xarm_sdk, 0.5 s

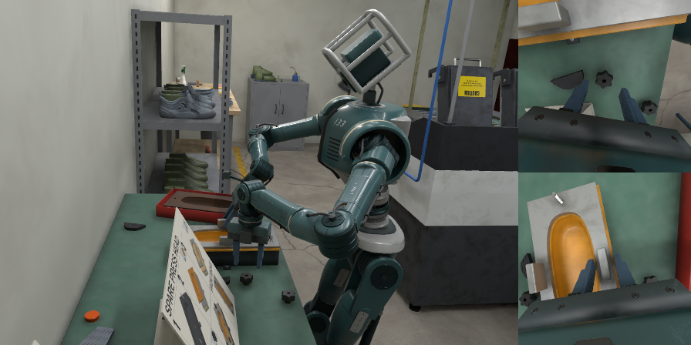R 448 30 90, 51 6 -86, 13 -99 0, 34. L 372 247 72, 0 0 -100, -97 22 0, 54. Base. Camera 379 1345 697, -2 -95 -31, -100 0 6
right.set_servo_cartesian([447.7, 30.3, 90.4, 179.8, -30.8, 7.3])
right.set_gripper_position(261)
left.set_servo_cartesian([371.6, 246.8, 71.7, -179.8, 0.0, -102.9])
left.set_gripper_position(419)
base.move(0.0, 0.0, 0.0)

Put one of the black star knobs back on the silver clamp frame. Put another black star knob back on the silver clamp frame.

right.set_servo_cartesian([417.4, 15.7, 129.1, 180.0, -27.0, 8.2])
right.set_gripper_position(416)
left.set_servo_cartesian([371.4, 246.8, 71.9, -179.8, 0.0, -102.9])
